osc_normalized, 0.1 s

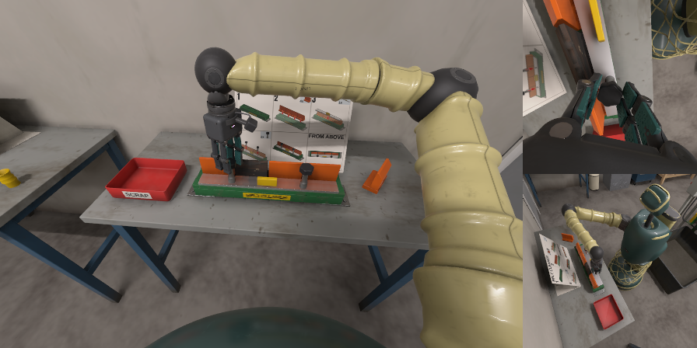R 576 39 946, 0 0 -100, -77 64 0, 38. Camera 134 -9 1285, 74 -7 -67, -10 -99 0

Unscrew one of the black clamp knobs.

[0.000, 0.000, 0.000, 0.000, 0.000, 0.000, -0.01]
